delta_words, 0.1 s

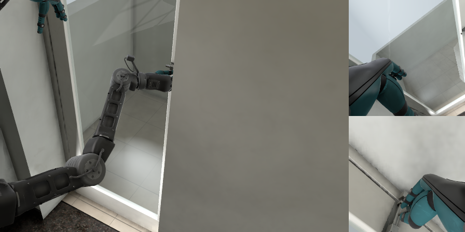R 70 753 1127, 60 17 78, 80 -4 -60, 6, tips 15 33 123, 21 55 126, 4 53 125, -12 47 122. L -377 585 1136, 0 100 0, -46 0 -89, 96, tips 15 12 123, 21 -106 124, 4 -106 125, -13 -107 122. Base. Camera 2004, 5 65 76, 100 -8 0

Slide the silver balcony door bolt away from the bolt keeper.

R left 12 away 8 tipaway 0 close 6t502517494i499484494m501494497r500500500 L right 0 B500500500
